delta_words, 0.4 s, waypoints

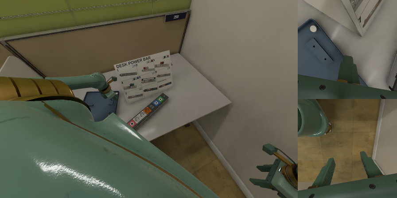R 436 499 -26, 0 100 0, 79 0 61, 58. L -237 588 399, 18 98 8, 67 -6 -74, 0. Base. Head 37 56. Camera 1423, 0 83 56, 100 0 0

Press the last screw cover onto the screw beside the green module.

R right 0 L left 52 down 3 away 102 tipaway 16 cw 16 tipright 17 B500500500
